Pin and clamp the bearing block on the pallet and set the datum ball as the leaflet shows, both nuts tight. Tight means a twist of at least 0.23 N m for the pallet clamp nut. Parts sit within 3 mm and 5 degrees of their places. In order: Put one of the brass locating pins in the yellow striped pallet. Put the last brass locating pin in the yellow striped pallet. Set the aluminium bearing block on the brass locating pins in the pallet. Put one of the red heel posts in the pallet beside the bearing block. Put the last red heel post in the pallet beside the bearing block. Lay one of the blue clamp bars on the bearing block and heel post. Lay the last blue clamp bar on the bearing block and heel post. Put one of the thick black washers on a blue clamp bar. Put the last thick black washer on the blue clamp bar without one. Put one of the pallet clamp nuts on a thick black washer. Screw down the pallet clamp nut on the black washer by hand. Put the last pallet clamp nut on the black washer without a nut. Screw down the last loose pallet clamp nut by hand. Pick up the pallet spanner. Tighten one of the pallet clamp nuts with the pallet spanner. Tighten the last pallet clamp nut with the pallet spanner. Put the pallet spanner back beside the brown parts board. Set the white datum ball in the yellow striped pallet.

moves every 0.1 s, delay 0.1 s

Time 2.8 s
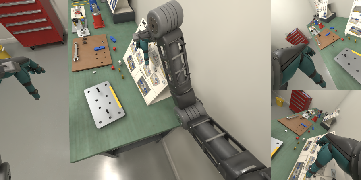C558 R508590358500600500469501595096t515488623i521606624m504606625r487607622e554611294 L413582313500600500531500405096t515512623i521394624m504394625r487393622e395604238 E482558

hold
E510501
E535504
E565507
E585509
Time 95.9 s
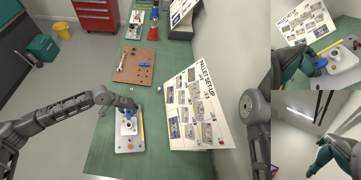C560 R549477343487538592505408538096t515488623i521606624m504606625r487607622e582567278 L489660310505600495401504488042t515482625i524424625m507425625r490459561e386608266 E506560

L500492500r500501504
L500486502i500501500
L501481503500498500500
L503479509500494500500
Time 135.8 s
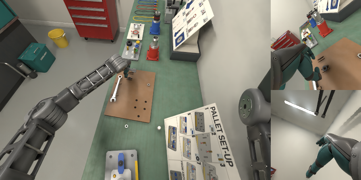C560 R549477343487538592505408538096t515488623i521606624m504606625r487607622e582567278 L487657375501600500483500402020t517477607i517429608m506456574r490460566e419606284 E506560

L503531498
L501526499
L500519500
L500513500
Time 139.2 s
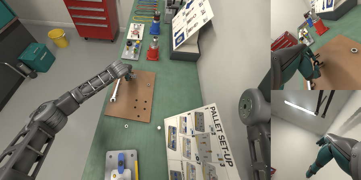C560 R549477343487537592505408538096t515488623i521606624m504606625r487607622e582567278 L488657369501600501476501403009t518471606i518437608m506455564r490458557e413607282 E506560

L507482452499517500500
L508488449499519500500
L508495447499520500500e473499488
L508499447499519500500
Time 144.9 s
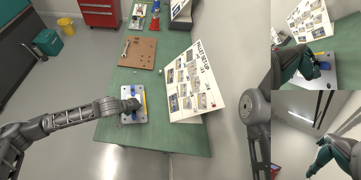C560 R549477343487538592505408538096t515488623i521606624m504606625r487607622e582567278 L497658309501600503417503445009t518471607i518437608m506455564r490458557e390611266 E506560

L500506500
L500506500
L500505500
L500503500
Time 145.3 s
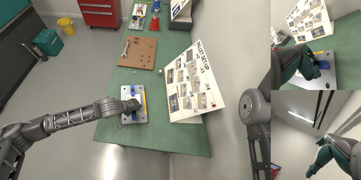C560 R549477343487538592505408538096t515488623i521606624m504606625r487607622e582567278 L496660309501600503417503445009t518471607i518437608m506455564r490458557e390612266 E506560

Lt499498498i500505498
hold
hold
Lt500499499i501502499
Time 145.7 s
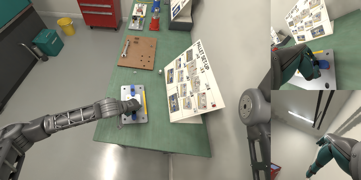C560 R549477343487538592505408538096t515488623i521606624m504606625r487607622e582567278 L496661309501600503417503445009t517471607i518437608m506455564r490458557e390612266 E506560

Lt501500500i501500500
Lt500502500i500498500
Lt499505502i499496500
Lt499507501i498492499m500501502r500501502
Lm500501505r500501505
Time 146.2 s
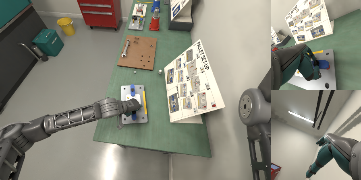C560 R549477343487538592505408538096t515488623i521606624m504606625r487607622e582567278 L496661309501600503417503445016t517476608i517433608m506456565r490458558e390612266 E506560

Lt500502499m500501507r500502506
Li500499500m500500506r500501505
L500498500t500500499m500500505r500500504
L500493500
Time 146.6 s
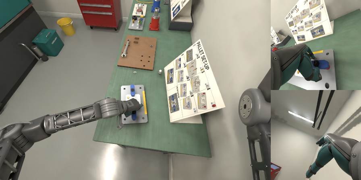C560 R549477343487538592505408538096t515488623i521606624m504606625r487607622e582567278 L496661309501600503417503445020t517478607i517429607m506457573r490460564e390612266 E506560

L500486500
L500481502500501501500
L499478510500504501500
L499475522499509500500
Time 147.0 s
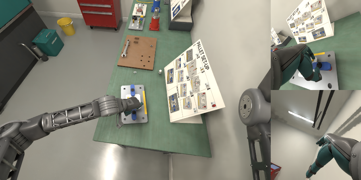C560 R549477343487538592505408538096t515488623i521606624m504606625r487607622e582567278 L496654311501600503415502447020t517478607i517429607m506457574r490459566e390609268 E506560

L498477534499513500500t500495500i500505500
L497482542499517500500
L497490545499518501500i500505500
L497496547499519501500t500498500
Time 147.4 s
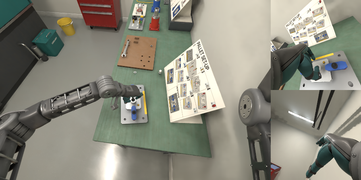C560 R549477343487537592505408538096t515488623i521606624m504606625r487607622e582567278 L495646327501600501406501466013t517473607i517433607m506457574r490459566e394603275 E506560

L497500547499519500500i500501500
L497502547500519500500t500502500
L497505546500519501500t500499499i500504499m500500499r500500499
L497507545500518501500t500498500i500501500m500500501r500501500
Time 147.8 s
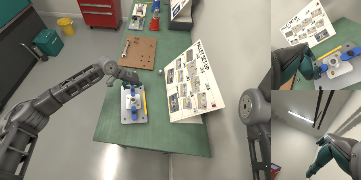C560 R549477343487538592505408538096t515488623i521606624m504606625r487607622e582567278 L494647346501600500400501493012t517473606i518435607m506457574r490459566e408601284 E506560

L498506534500514501500t500498499i500502499m499500500
L498503517t501499500i500498500m500500501r500500501
hold
Lt500500501i500499501
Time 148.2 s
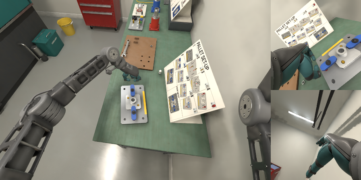C560 R549477343487538592505408538096t515488623i521606624m504606625r487607622e582567278 L493648355500600500400500506010t518471606i518435607m506457574r490460566e419599288 E506560

L500501500
L500501500500500500500 B504500500
B515500500
B531499500
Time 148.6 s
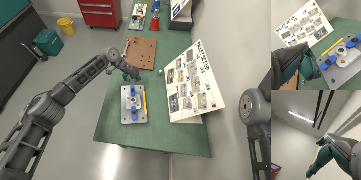C560 R549477343487538592505408539096t515488623i521606624m504606625r487607622e582567278 L493649355500600499400500506010t518471607i518435608m506457574r490460566e419599288 E506560

B546499500
B555499499
B559499499
B556499499
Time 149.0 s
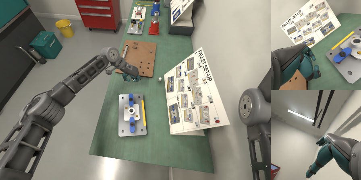C560 R549477343487537592505408538096t515488623i521606624m504606625r487607622e582567278 L493648355500600500400500506010t517471607i518435608m506457574r490460566e419599287 E506560

B548499500
B536499500
B520500500
hold
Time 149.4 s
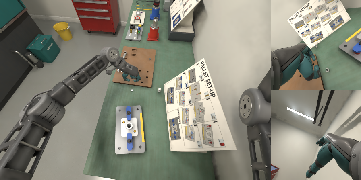C560 R549477343487537592505408538096t515488623i521606624m504606625r487607622e581567277 L493648355500600500400500506010t517471607i518435608m506457574r490460566e418599287 E506560

hold
hold
hold
hold
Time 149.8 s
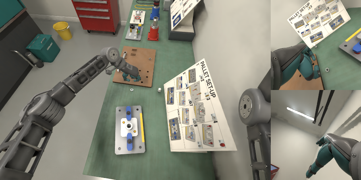C560 R549477343487538592505408538096t515488623i521606624m504606625r487607622e582567278 L493648355500600500400500506010t517471607i518435608m506457574r490460566e419599287 E506560

hold
hold
L500514498500501500500t500502500i500498500
L499528496500502500500
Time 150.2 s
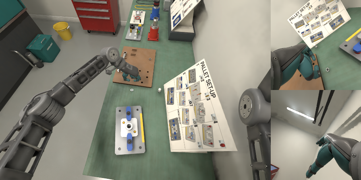C560 R549477343487537592505408538096t515488623i521606624m504606625r487607622e582567278 L493650355500600500400500506011t517471607i518435608m506457574r490460566e419600287 E506560

L499539494500503499500
L499541495500504499500
L499539497
L500532498
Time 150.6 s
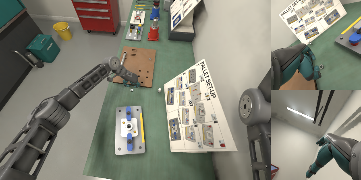C560 R549477343487538592505408538096t515488623i521606624m504606625r487607622e582567278 L493667353501600499401501511013t518473607i518433608m506457574r490460566e423606285 E506560

L500523499
L500515500
L500508500
hold
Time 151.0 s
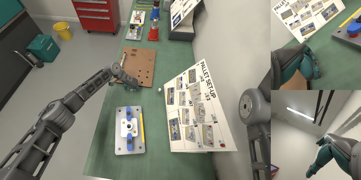C560 R549477343487538592505408538096t515488623i521606624m504606625r487607622e582567278 L493674353501600499401501511013t518473607i518433608m506457574r490460566e425608284 E506560

hold
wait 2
L500501500
Lt500495500i500505500
hold
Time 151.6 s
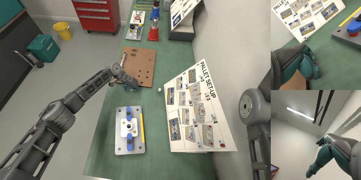C560 R549477343487538592505408538096t515488623i521606624m504606625r487607622e582567278 L493674353501600500401501511011t517472607i518434608m506457574r490460566e425608284 E506560

Li500505500
Li501505500
Li501505500
Lt500502499i500501499
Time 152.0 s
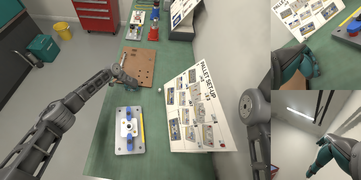C560 R549477343487538592505408538096t515488623i521606624m504606625r487607622e582567278 L493674353501600500401501511005t517469607i518440609m506457574r490460566e425608284 E506560

L500501500t500499498i500502498m500500498r500500498
L500502500t500497498m500500497r500500497
L500502500t501496499i501503499m500500497r500500497
Li501504499m500500497r500500497
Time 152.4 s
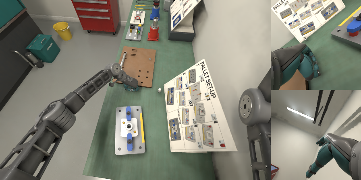C560 R549477343487538592505408538096t515488623i521606624m504606625r487607622e582567278 L493674353501600500401501511005t518468606i518440607m507457572r490460563e425609284 E506560

L500502500m500500497r500500497
Lm500500497r500500497
Lm500500497r500499497
hold
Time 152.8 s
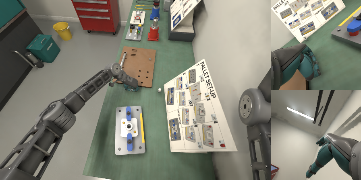C560 R549477343487538592505408538096t515488623i521606624m504606625r487607622e582567278 L493675353501600500401501511004t518468606i519440608m507457568r490459560e426609284 E506560

Lm500500497r500499498
hold
hold
L500499499
L500498499
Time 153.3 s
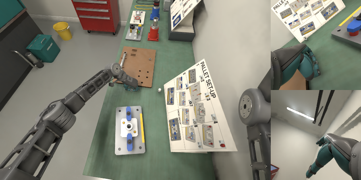C560 R549477343487538592505408538096t515488623i521606624m504606625r487607622e582567278 L493674353501600500401501511004t518468606i519440608m507457565r490458558e425609284 E506560

L500496499
L500493500
L499489501
L499486500
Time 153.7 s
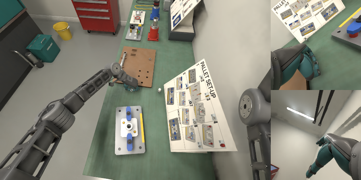C560 R549477343487538592505408538096t515488623i521606624m504606625r487607622e582567278 L493672353501600500401501511004t518468607i519440608m507457565r490458558e424608284 E506560

L499481495
L499475488500499500500
L498471477499497500500
L497471466498496500500
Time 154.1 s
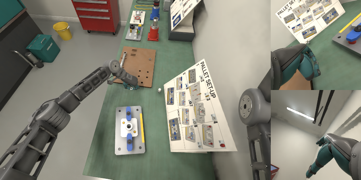C560 R549477343487538592505408538096t515488623i521606624m504606625r487607622e582567278 L492663349500600500400500510004t518468607i519440608m507457565r490458558e415607283 E506560

L496479455498495500500e458500485
L496488449498494500500e458501481
L495495446497494500500
L496497447497495499500
